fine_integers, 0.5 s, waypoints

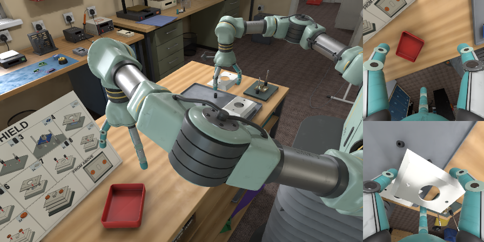R 587 -272 107, -1 0 -100, -13 -99 0, 116, tips 0 -66 147, 59 32 147, -57 32 147. L 579 329 220, 0 0 -100, 0 -100 0, 142, tips 0 82 147, 71 -41 147, -71 -41 147. Base. Camera 207 631 655, 45 -64 -62, -84 -54 -5
58715,-27236,10674,-31345,2069,105,11619,0,-6556,14706,5852,3242,14702,-5742,3219,14702,57910,32876,22018,-31401,-3,22,14210,0,8200,14657,7109,-4104,14653,-7108,-4104,14653,0,0,0

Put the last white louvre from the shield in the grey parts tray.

63399,-21825,5131,-31289,2058,22,10144,0,-6300,14799,5052,3142,14802,-4968,2989,14799,57919,32945,21985,-31398,-6,20,14210,0,8202,14656,7109,-4105,14653,-7109,-4104,14653,-22,4,-1
